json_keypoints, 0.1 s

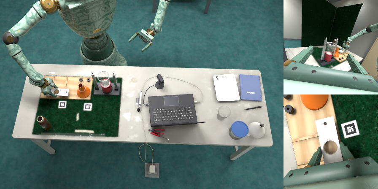R 381 -446 40, 18 32 -93, 88 -47 1, 55. L 409 196 255, 37 -93 2, -93 -37 1, 110. Base. Camera 1413 -251 1801, -38 18 -91, 44 90 0
{"right": {"points": [359.8, -484.7, 151.9, 348.1, -428.4, 40.0, 414.4, -463.7, 40.5]}, "left": {"points": [364.4, 307.0, 252.6, 348.7, 171.4, 255.6, 469.4, 219.7, 254.9]}, "base": [0.0, 0.0, 0.000]}

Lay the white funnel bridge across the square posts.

{"right": {"points": [366.4, -473.0, 192.1, 356.9, -415.5, 82.3, 414.9, -445.1, 81.1]}, "left": {"points": [364.2, 307.3, 252.6, 348.5, 171.7, 255.6, 469.2, 220.0, 254.9]}, "base": [0.0, 0.1, 0.000]}
